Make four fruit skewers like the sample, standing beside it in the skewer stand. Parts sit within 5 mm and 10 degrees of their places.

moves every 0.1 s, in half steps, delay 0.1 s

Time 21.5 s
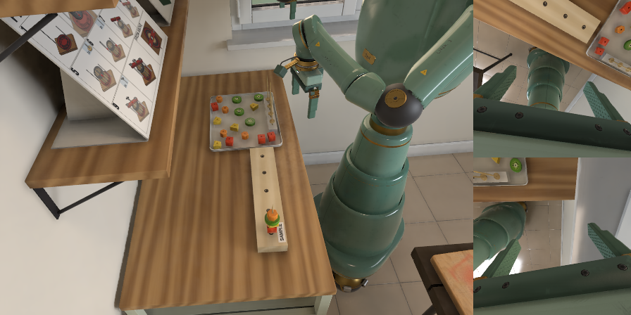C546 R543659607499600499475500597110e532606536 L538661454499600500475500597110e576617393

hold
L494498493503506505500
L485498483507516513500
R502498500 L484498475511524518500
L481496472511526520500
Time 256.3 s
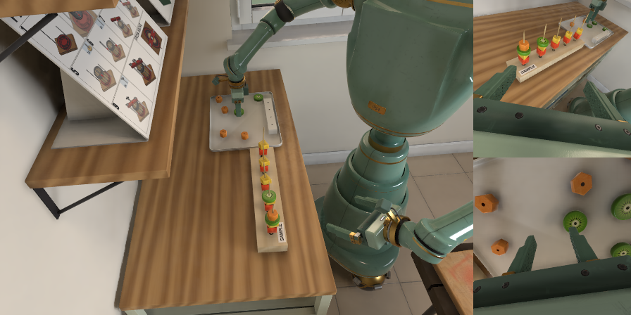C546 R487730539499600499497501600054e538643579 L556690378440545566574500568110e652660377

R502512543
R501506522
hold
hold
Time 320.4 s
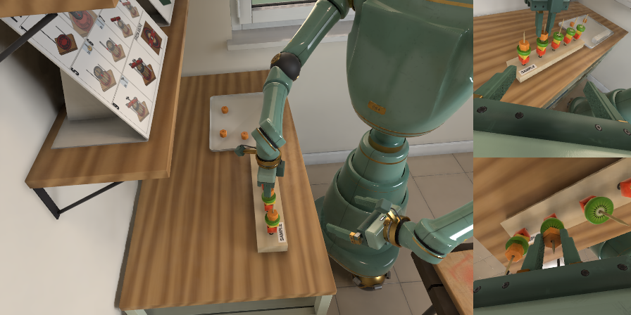C546 R510708411499600499519501598027e528646482 L556690378440545566574500568110e652660377

R500506500
R500504500
R500504500
R500504500
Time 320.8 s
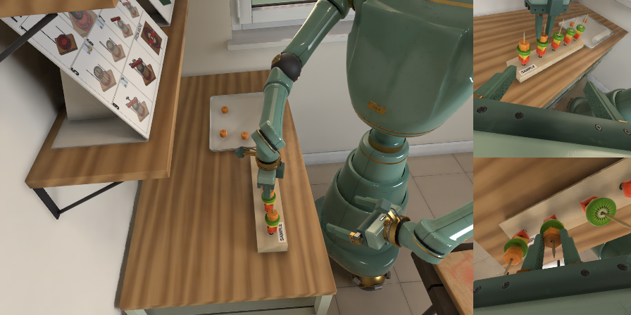C546 R510710411499600499519501598027e528646481 L556690378440545566574500568110e652660377

hold
hold
R500500500500500500514
hold
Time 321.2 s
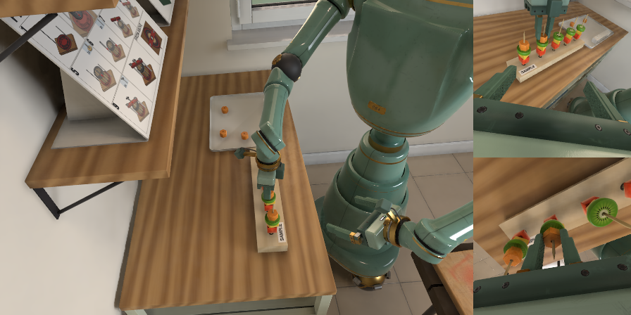C546 R510710411499600499519501598027e529646481 L556690378440545566574500568110e652660377

R502498501
hold
R500498502
R496486501
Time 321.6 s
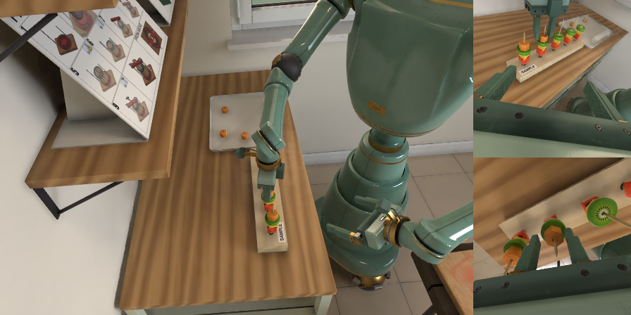C546 R510710411499600499519501598041e529646481 L556690378440545566574500568110e652660377

R492472502
R483464504
R469464508
R465468509
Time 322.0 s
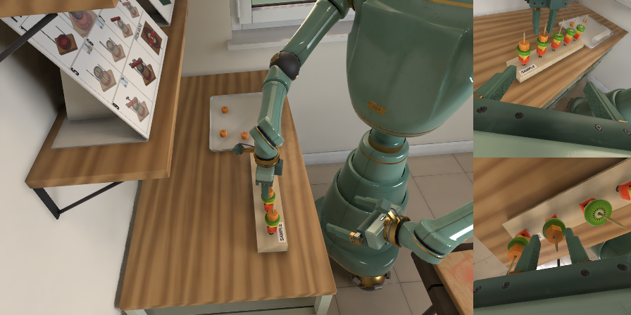C546 R508706412499600499519501598041e527645482 L556690378440545566574500568110e652660377

R469476508
R481484505
hold
hold
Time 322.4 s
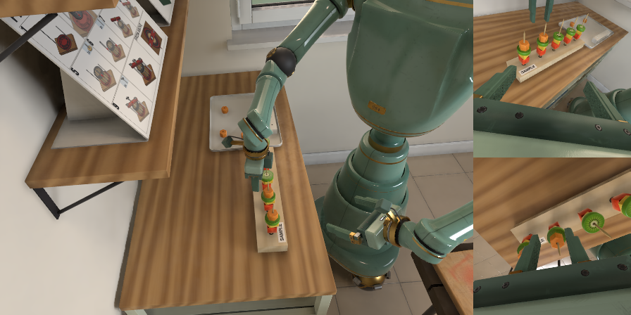C546 R502700413499600499519501598041e524642482 L556690378440545566574500568110e652660377

hold
R486498512500498500497
R471498526500498500496
R458498537500498500500
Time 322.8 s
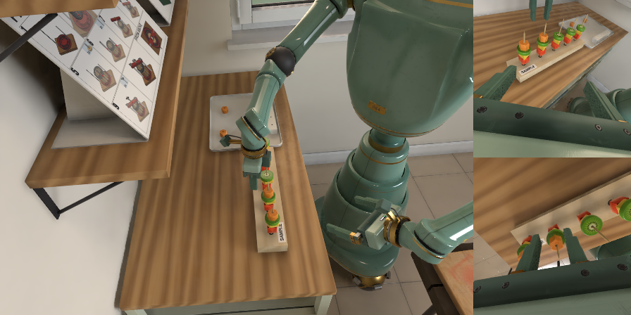C546 R499700415499600499518501598037e524642483 L556690378440545566574500568110e652660377

R452502547500496500500
R456506564500496500500
R468512580500496500500
R481514589500496500504
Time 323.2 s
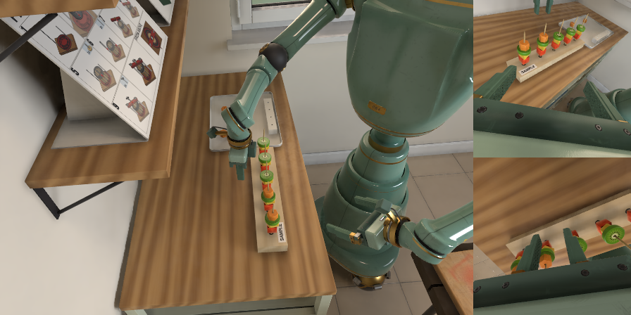C546 R490701426499600499516501599037e519643491 L556690378440545566574500568110e652660377

R490516593500496500500
R494516594502494500497
R494518594
R494518592502496500500
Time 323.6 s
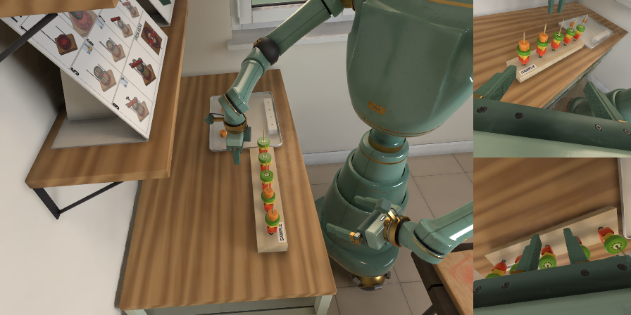C546 R488704446499600499512501599038e515648512 L556690378440545566574500568110e652660377

R496516592500496500500
R498516591500496498500
R498518593501496498500
R496518594500494500500
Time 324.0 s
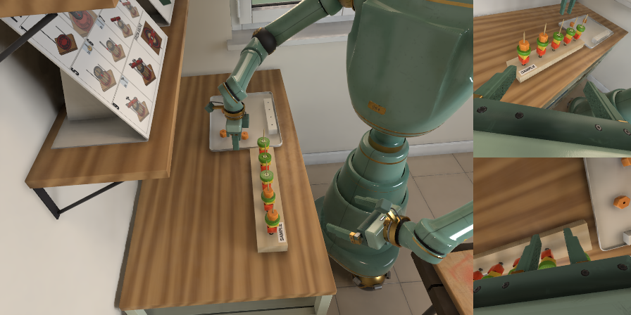C546 R486708466499600499509501600038e515649531 L556690378440545566574500568110e652660377

R496518594500494500500
R497518596
R495520596502496500500
R489522596502494500500
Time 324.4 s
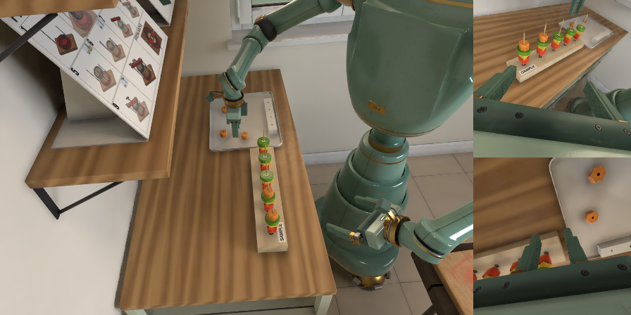C546 R486712487499600499505501600038e517646549 L556690378440545566574500568110e652660377

R484522595500496498500
R482522593500496498500
R483524589500496500500
R482526587500496500500
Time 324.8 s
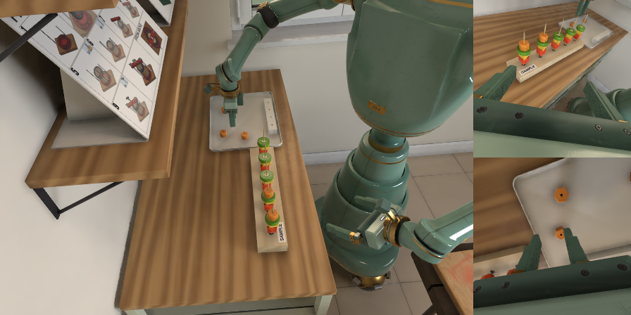C546 R482717507499600499501501600038e520640563 L556690378440545566574500568110e652660377

R481526589500496500500
R479524590500496500500
R477524590500496502500
R476524588500496502500
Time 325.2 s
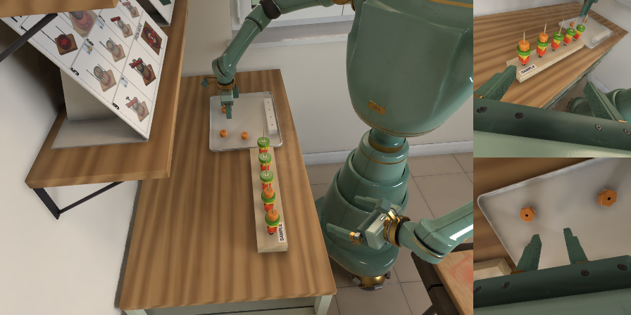C546 R477723526499600499498501600038e523635570 L556690378440545566574500568110e652660377

R478524586500496500500
R480522577500496500500
R485520572502496500500
R490514558502496501500
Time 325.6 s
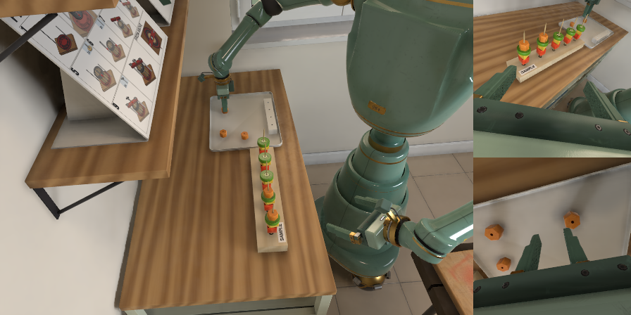C546 R472728544499600499495501600038e525633574 L556690378440545566574500568110e652660377

R494512543
R498506523
R500502508500500500500
hold
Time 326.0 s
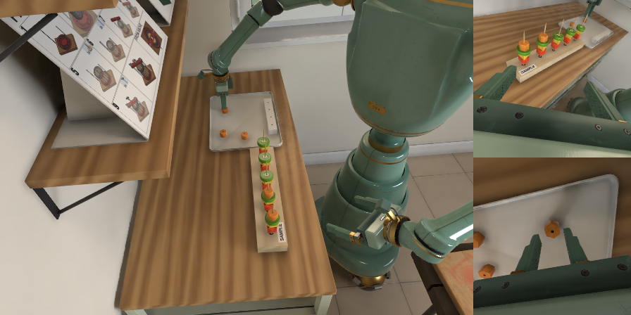C546 R471731551499600500494500600038e526633574 L556690378440545566574500568110e652660377

hold
R502508500
R502518500
R500526500
R500526500
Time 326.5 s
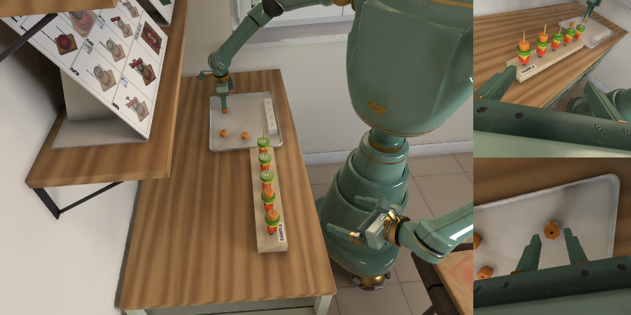C546 R471733551499600500494500600038e526635574 L556690378440545566574500568110e652660377

R500524500
R500518500
R500512500500500500500
R500504500
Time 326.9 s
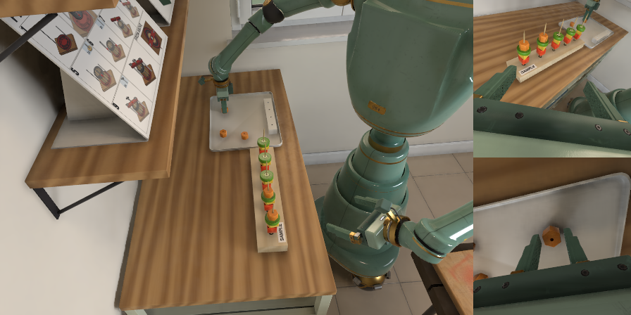C546 R471738551499600500494500600038e526640571 L556690378440545566574500568110e652660377

hold
R502498500500500500497
R500498500500500500509
R500500500500500500497
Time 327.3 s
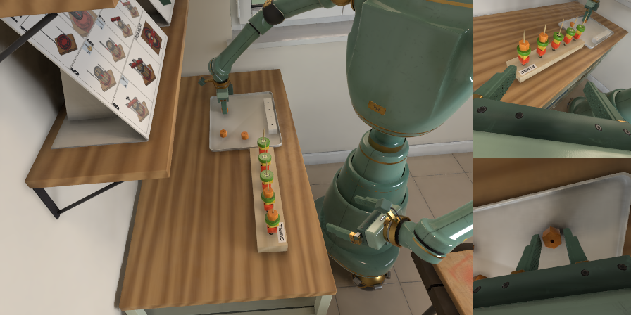C546 R471738551499600500494500600035e526640570 L556690378440545566574500568110e652660377

hold
R500498502500500500497
R500498502
R502500500500500500497
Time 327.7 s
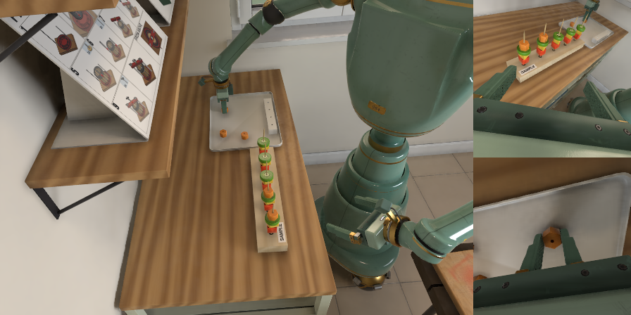C546 R471738551499600500494500600029e526640570 L556690378440545566574500568110e652660377

R502500500
hold
hold
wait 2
R500482500
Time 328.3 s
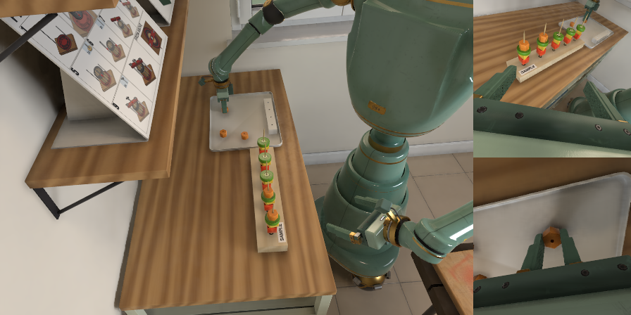C546 R471738551499600500494500600027e526640570 L556690378440545566574500568110e652660377

R501462498
R505448486
R508446473
R517450453500504500500
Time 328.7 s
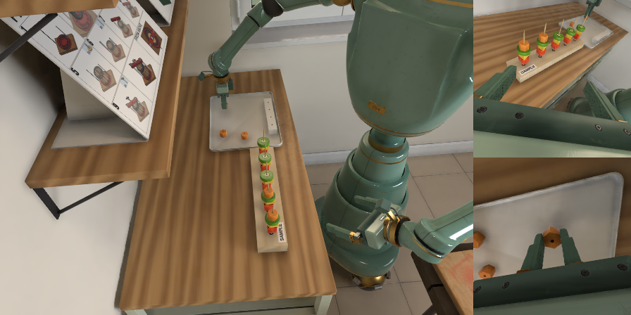C546 R472730549499600500494500600027e526634574 L556690378440545566574500568110e652660377

R524454432
R526454421500506498500
R523454418500506498500
R521454417500506500500
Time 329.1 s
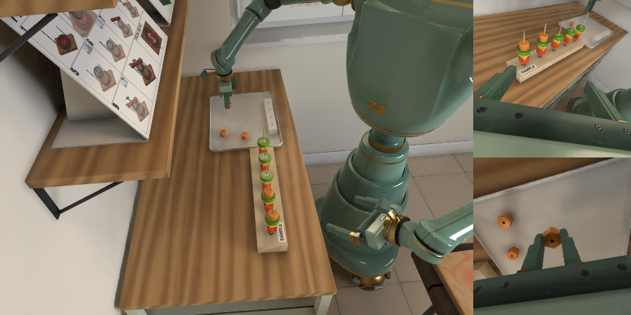C546 R477720535499600500497500600027e524628576 L556690378440545566574500568110e652660377

R522456414
R522456414498504499500
R524458416498506499500
R523456418500506500500
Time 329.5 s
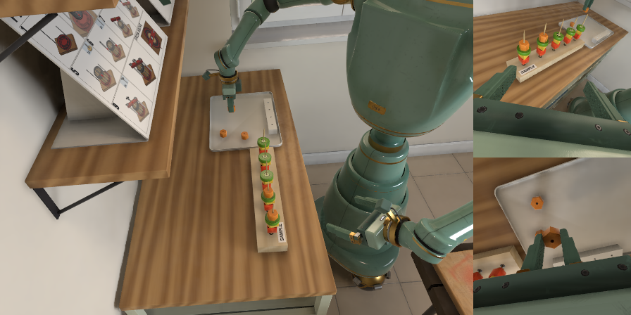C546 R482710516499600500501500600027e522630572 L556690378440545566574500568110e652660377

R523456420500506500500
R523456418
R524460416500504498500
R526464415500506498500
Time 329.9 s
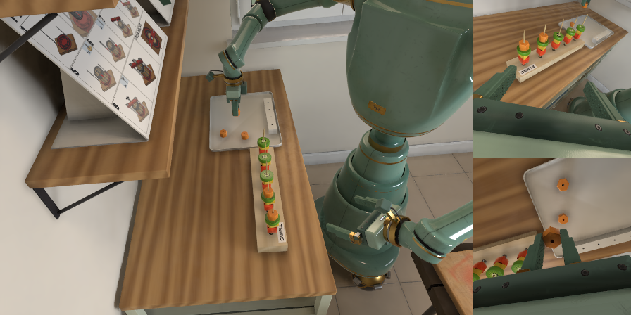C546 R487701499499600500505500600027e519634565 L556690378440545566574500568110e652660377

R525468418500506500500e481528441
R526474415500504500500
R528480413500504500500
R527484411500506500500
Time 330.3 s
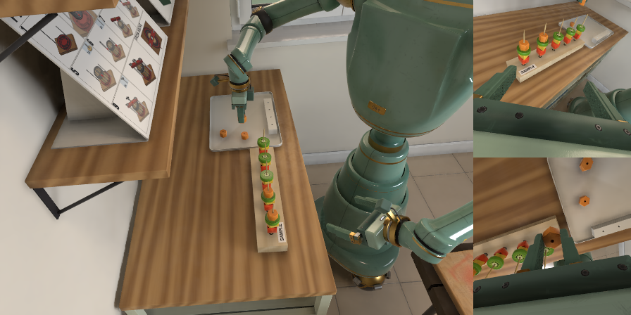C546 R492695480499600500509500600027e514640552 L556690378440545566574500568110e652660377

R529488410500506500500
R527490411498506500500
R527488411498504500500
R527492411500504500500e501512413
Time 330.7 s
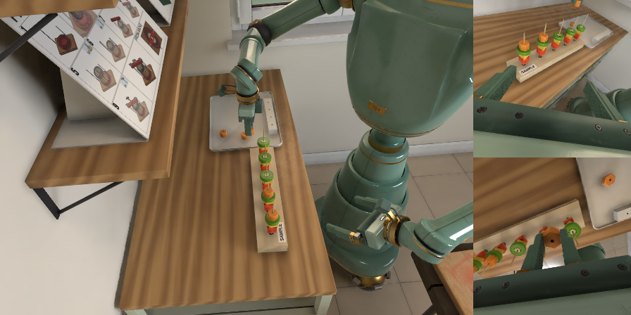C546 R498692461499600500513500599027e511643534 L556690378440545566574500568110e652660377

R527496411500506500500
R525496420
R523496428498504500500
R519500442
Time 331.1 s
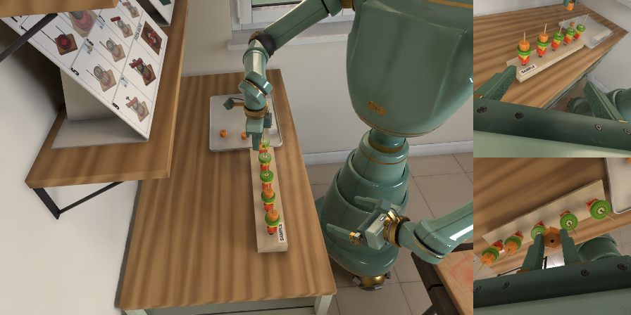C546 R504691442499600500517500599027e512644516 L556690378440545566574500568110e652660377

R514500457498502500500
R509500477
R502500493
hold
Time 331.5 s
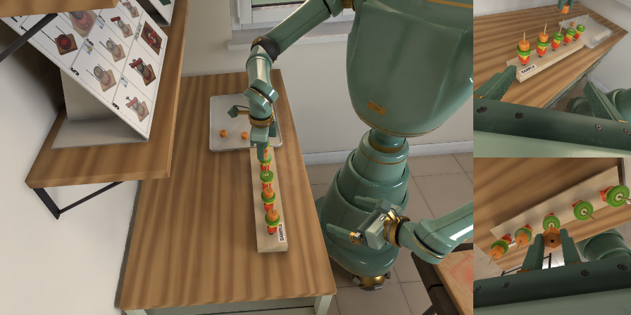C546 R507691434499600500518500598027e514644506 L556690378440545566574500568110e652660377

hold
hold
R506500499
R510502498
R512502497
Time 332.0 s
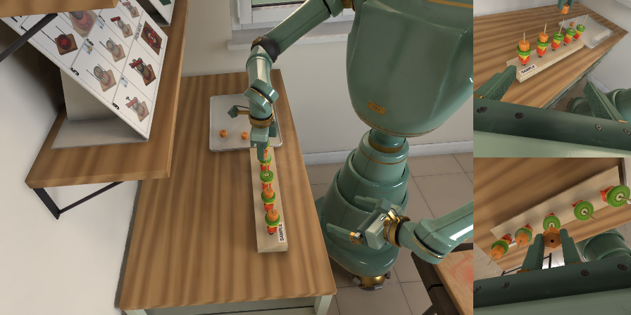C546 R507692434499600500518501598027e514644506 L556690378440545566574500568110e652660377

R512502499
R510504498
R508506498
R508506498
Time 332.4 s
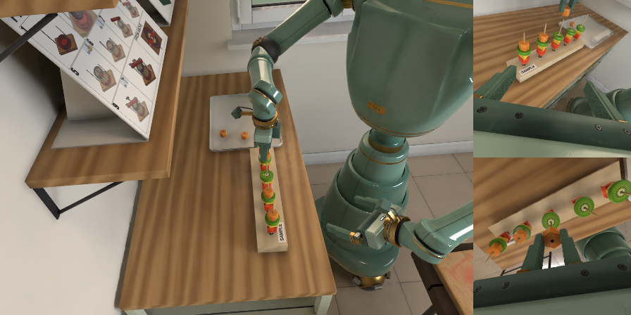C546 R509692434499600500518501598027e514645506 L556690378440545566574500568110e652660377

R504508499
R502508500
R502508500
R502508500
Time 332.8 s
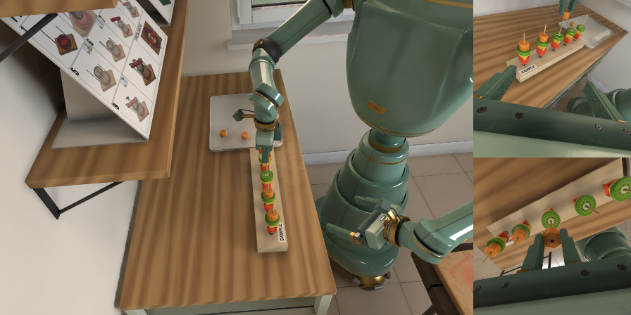C546 R510694433499600500518501598027e515646506 L556690378440545566574500568110e652660377

R500508500
R500508500
R500508500
R500510500e508512498
